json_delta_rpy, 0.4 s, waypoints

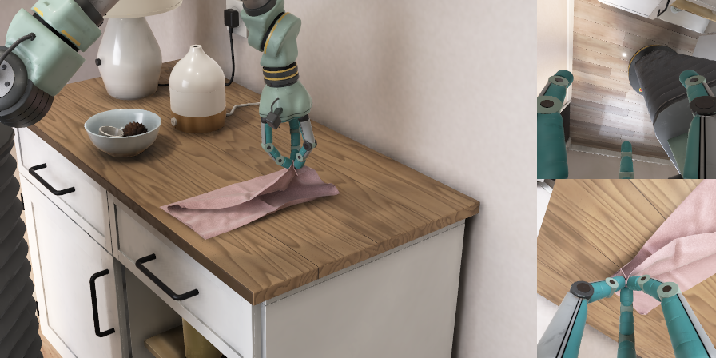R 357 -581 91, 1 -14 -99, 56 82 -11, 3, tips 0 -10 145, 8 5 145, -8 5 145. L 331 147 298, 0 0 -100, 0 -100 0, 142, tips 0 82 147, 71 -41 147, -71 -41 147. Camera -1073 -762 757, 89 14 -44, 15 -99 0

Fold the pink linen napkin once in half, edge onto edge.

{"right": {"position": {"x": 9.3, "y": -14.2, "z": -11.9}, "rotation": {"roll": -2.6, "pitch": -6.5, "yaw": 3.6}, "grip": 0.01, "thumb": {"thumb_x": 0.0, "thumb_y": 0.8, "thumb_z": -0.3}, "index": {"index_x": -0.8, "index_y": -0.8, "index_z": -0.6}, "middle": {"middle_x": 0.6, "middle_y": -0.2, "middle_z": -0.2}}, "left": {"position": {"x": 0.1, "y": 0.0, "z": -0.1}, "rotation": {"roll": -0.1, "pitch": -0.1, "yaw": 0.0}}}
